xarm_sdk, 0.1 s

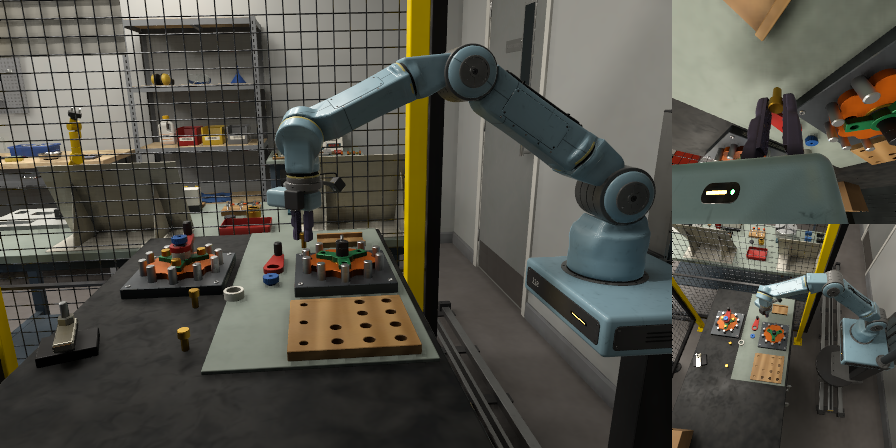R 698 39 45, 0 0 -100, -82 57 0, 14. Base. Camera 688 951 318, -5 -96 -27, -100 6 -3
arm.set_servo_cartesian([697.9, 39.1, 44.9, -180.0, -0.1, -124.8])
arm.set_gripper_position(171)
base.move(0.0, 0.0, 0.0)

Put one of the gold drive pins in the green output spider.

arm.set_servo_cartesian([697.2, 47.2, 59.7, -179.9, -0.1, -124.7])
arm.set_gripper_position(4)
base.move(0.0, 0.1, 0.0)
